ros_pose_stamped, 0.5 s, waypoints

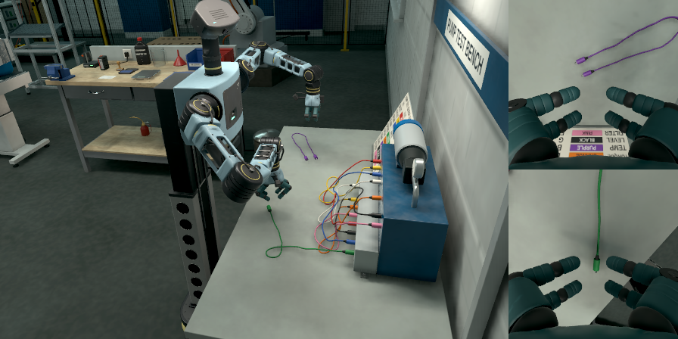R 271 -96 74, 0 -2 -100, -88 -48 1, 29, tips 19 -22 109, 19 23 109, -19 22 109, -19 -23 109. L 353 397 185, 0 0 -100, 1 100 0, 29, tips 19 22 109, 19 -23 109, -19 -23 109, -19 23 109. Base. Camera 577 -1291 917, -26 83 -50, 96 26 -6
right_pose: {position: {x: 0.2713, y: -0.0957, z: 0.0741}, orientation: {x: 0.860, y: -0.511, z: 0.003, w: 0.008}}
right_gripper: {position: 0.0291}
right_thumb: {thumb_x: 0.0186, thumb_y: -0.0225, thumb_z: 0.1095}
right_index: {index_x: 0.0186, index_y: 0.0228, index_z: 0.1091}
right_middle: {middle_x: -0.0186, middle_y: 0.0225, middle_z: 0.1090}
right_ring: {ring_x: -0.0186, ring_y: -0.0229, ring_z: 0.1093}
left_pose: {position: {x: 0.3531, y: 0.3967, z: 0.1851}, orientation: {x: -0.003, y: -1.000, z: 0.001, w: 0.002}}
left_gripper: {position: 0.0291}
left_thumb: {thumb_x: 0.0185, thumb_y: 0.0224, thumb_z: 0.1090}
left_index: {index_x: 0.0186, index_y: -0.0229, index_z: 0.1090}
left_middle: {middle_x: -0.0186, middle_y: -0.0228, middle_z: 0.1089}
left_ring: {ring_x: -0.0186, ring_y: 0.0231, ring_z: 0.1088}
base: {forward: 0.0000, left: 0.0000, turn_left: 0.000}

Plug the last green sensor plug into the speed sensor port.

right_pose: {position: {x: 0.2594, y: -0.0922, z: 0.0478}, orientation: {x: 0.867, y: -0.499, z: 0.002, w: 0.004}}
right_gripper: {position: 0.0302}
right_index: {index_x: 0.0186, index_y: 0.0236, index_z: 0.1087}
right_middle: {middle_x: -0.0186, middle_y: 0.0230, middle_z: 0.1092}
right_ring: {ring_x: -0.0186, ring_y: -0.0232, ring_z: 0.1097}
left_pose: {position: {x: 0.3535, y: 0.3957, z: 0.1853}, orientation: {x: -0.008, y: -1.000, z: 0.001, w: -0.001}}
left_gripper: {position: 0.0293}
left_thumb: {thumb_x: 0.0185, thumb_y: 0.0233, thumb_z: 0.1088}
left_index: {index_x: 0.0186, index_y: -0.0229, index_z: 0.1091}
left_middle: {middle_x: -0.0186, middle_y: -0.0236, middle_z: 0.1096}
left_ring: {ring_x: -0.0186, ring_y: 0.0235, ring_z: 0.1091}
base: {forward: -0.0004, left: -0.0002, turn_left: 0.000}
